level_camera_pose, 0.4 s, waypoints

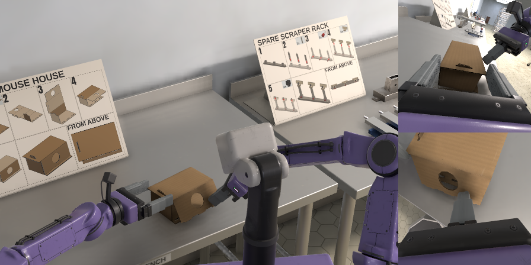R 46 1072 1398, -61 76 21, 33 0 95, 0. L -107 1038 1379, 75 8 66, 66 -9 -74, 89. Base. Camera 1916, 0 53 85, 100 0 0
R512768600439576521533500595000 L473759595575508566566491426089 B500500500

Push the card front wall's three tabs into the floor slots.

R509772603439577521533500595000 L473760595575508566566490426081
